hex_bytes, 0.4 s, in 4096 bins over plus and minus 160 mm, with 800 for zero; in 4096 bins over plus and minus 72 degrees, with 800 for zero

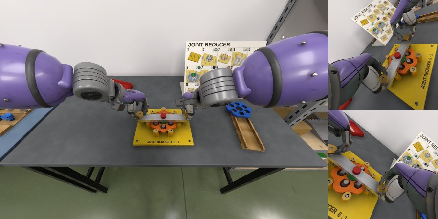R 94 334 305, 0 100 -1, -9 1 100, 21, tips 12 29 124, 25 64 125, 6 66 124, -10 42 56. L -101 334 305, 0 100 -1, -57 -1 -82, 20, tips 12 -29 123, 24 -64 125, 6 -66 124, -10 -42 56. Base. Head 0 45. Camera 415, 0 71 71, 100 0 0

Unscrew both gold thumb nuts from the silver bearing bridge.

8057FE80A8087FF471F238388A879D7F17AC7D88027AD7CD8008008007FE7F97F9808806475F098117997C67F28347E38008297E97F37F97FF800800800800800
